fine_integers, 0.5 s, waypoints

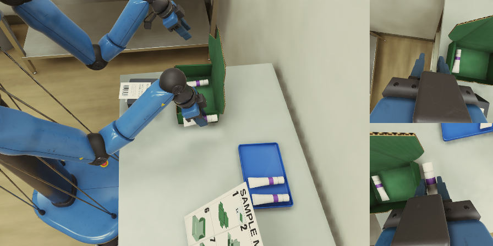R 589 -47 995, 41 -1 -91, -1 -100 0, 28. L 571 320 1044, 58 2 -82, -2 -100 -4, 34. Base. Camera 482 -560 1827, 5 51 -86, 100 -9 0
58939,-4696,99450,30680,-228,6590,2820,57130,32040,104429,-29675,521,-9441,3415,0,0,0

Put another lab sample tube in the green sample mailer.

58682,12724,98435,30710,-208,6595,2439,57161,32054,104405,-29680,522,-9442,3415,-3,4,0
